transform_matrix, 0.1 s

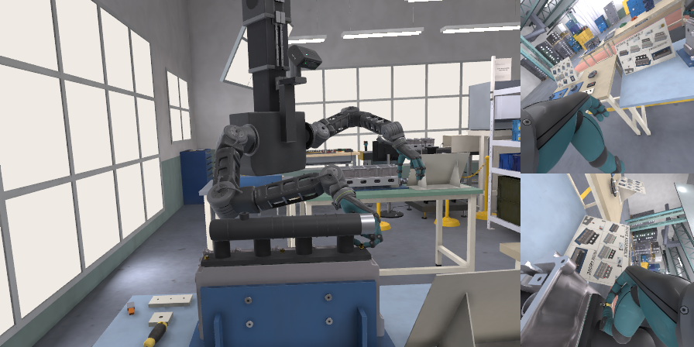R 674 -309 263, 27 -63 -73, 90 43 -3, 0, tips 16 35 106, 19 56 108, 7 45 63, -10 43 56. L 431 397 348, 0 -1 -100, -99 17 0, 80, tips 15 1 124, 23 -95 125, 6 -95 126, -10 -40 66. Base. Camera 1209 -1083 583, -76 63 -12, 64 76 -5
right matrix: -0.332 0.903 0.274 0.674 0.651 0.429 -0.626 -0.309 -0.682 -0.029 -0.730 0.263; gripper: 0.000; thumb: 0.016 0.035 0.106; index: 0.019 0.056 0.108; middle: 0.007 0.045 0.063; ring: -0.010 0.043 0.056
left matrix: -0.172 -0.985 0.001 0.431 -0.985 0.172 -0.008 0.397 0.008 -0.002 -1.000 0.348; gripper: 0.080; thumb: 0.015 0.001 0.124; index: 0.023 -0.095 0.125; middle: 0.006 -0.095 0.126; ring: -0.010 -0.040 0.066
base: 0.000 0.000 0.000

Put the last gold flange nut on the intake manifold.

right matrix: -0.332 0.903 0.274 0.672 0.651 0.429 -0.626 -0.308 -0.683 -0.029 -0.730 0.263; thumb: 0.018 0.042 0.103; index: 0.020 0.050 0.105
left middle: 0.006 -0.095 0.125
